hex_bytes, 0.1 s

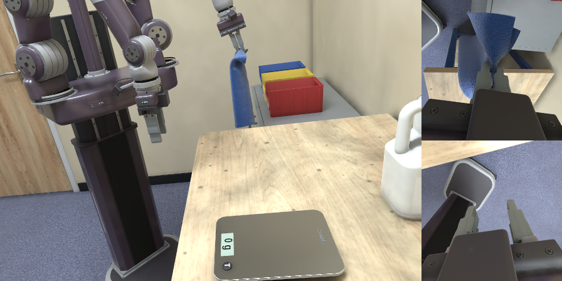R -189 335 816, 0 100 0, -8 0 -100, 48. L 82 220 1243, 25 97 -2, 97 -25 -5, 8. Camera 1359, -6 42 91, 99 14 0

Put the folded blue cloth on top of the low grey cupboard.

8017FC7FF8008008007E08527CC8BC800800800F4C
